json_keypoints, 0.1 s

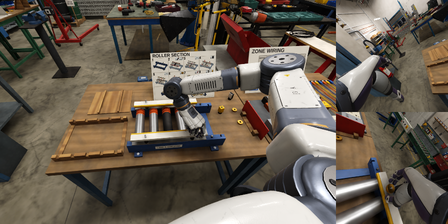R 411 -312 135, 0 0 -100, -92 -39 0, 39, tips 15 20 124, 24 73 125, 6 74 125, -10 41 66, -21 39 60. L 441 395 485, 42 0 -91, -91 0 -42, 96, tips 15 12 123, 21 -106 124, 4 -106 125, -13 -107 122, -28 -104 102. Base. Camera 122 -36 660, 61 -31 -72, -45 -89 0
{"right": {"points": [411.4, -311.6, 255.0, 438.2, -300.0, 135.0, 384.2, -323.2, 135.1], "thumb": [14.6, 20.0, 124.1], "index": [24.1, 73.5, 125.1], "middle": [6.4, 74.0, 125.0], "ring": [-10.3, 40.6, 66.2], "little": [-20.9, 39.3, 59.7]}, "left": {"points": [390.3, 395.5, 593.3, 388.5, 395.5, 460.1, 493.6, 395.3, 509.1], "thumb": [15.0, 12.0, 123.1], "index": [21.1, -105.7, 124.2], "middle": [4.0, -106.2, 125.3], "ring": [-12.6, -106.9, 121.5], "little": [-28.2, -104.4, 102.2]}, "base": [0.0, 0.0, 0.000]}

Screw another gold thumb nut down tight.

{"right": {"points": [411.3, -311.6, 255.1, 437.6, -300.6, 135.1, 384.8, -323.0, 135.2], "thumb": [14.6, 22.0, 124.1], "index": [24.1, 71.5, 125.1], "middle": [6.5, 71.4, 125.0], "ring": [-10.3, 40.5, 66.3], "little": [-21.5, 39.4, 59.0]}, "left": {"points": [390.3, 395.5, 593.1, 388.5, 395.4, 459.8, 493.6, 395.2, 508.8]}}
